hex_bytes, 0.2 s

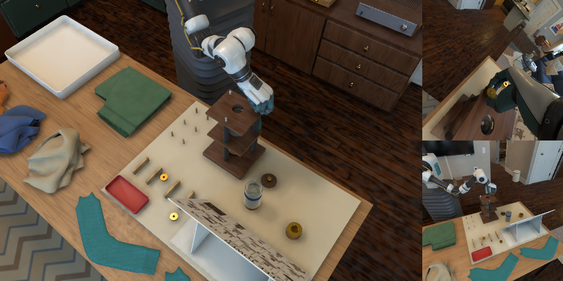R 124 911 750, 0 100 0, 87 0 -50, 19, tips 14 30 123, 24 64 125, 6 64 125, -10 40 63, -21 40 56. Base. Camera 1199, -3 83 56, 100 3 0

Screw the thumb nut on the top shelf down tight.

7FA8068047FB810D2FF558027F18098008008008008008008008007EE7FB7FD7EB800800800
